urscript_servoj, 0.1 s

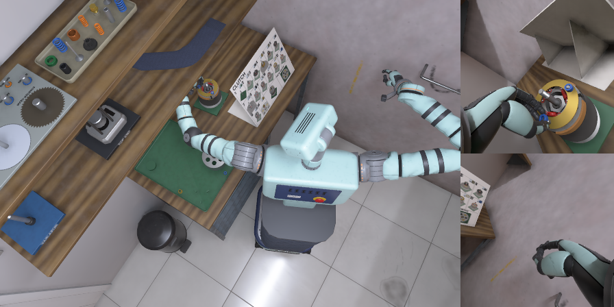R joints 44 109 -26 132 88 -59 71, 440 -316 1163, 26 2 -97, 96 9 26, 0, tips 28 65 80, 24 92 102, 4 34 54. L joints 27 59 12 67 106 -99 -17, 492 542 968, -1 0 -100, -87 50 0, 10, tips 13 -28 104, 20 -50 105, 5 -49 105. Torso joints 288. Base. Camera -359 153 2351, 33 12 -93, 12 -99 -8
servoj([0.7761, 1.8986, -0.4589, 2.3106, 1.5359, -1.0314, 1.2401]) # right
rq_move(255) # right
set_thumb([0.028, 0.065, 0.080]) # right
set_index([0.024, 0.092, 0.102]) # right
set_middle([0.004, 0.034, 0.054]) # right
servoj([0.4638, 1.0238, 0.2160, 1.1688, 1.8500, -1.7236, -0.2883]) # left
rq_move(225) # left
set_thumb([0.013, -0.028, 0.104]) # left
set_index([0.020, -0.050, 0.105]) # left
set_middle([0.005, -0.049, 0.105]) # left
set_torso([0.288])
set_base([0.000, 0.000, 0.0000])

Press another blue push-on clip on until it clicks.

set_thumb([0.028, 0.065, 0.079]) # right
set_index([0.024, 0.091, 0.102]) # right
servoj([0.4538, 1.0202, 0.2239, 1.1790, 1.8433, -1.7114, -0.2967]) # left
rq_move(255) # left
set_thumb([0.013, -0.032, 0.103]) # left
set_index([0.020, -0.048, 0.104]) # left
set_middle([0.005, -0.047, 0.104]) # left
set_base([0.000, 0.000, 0.0002])
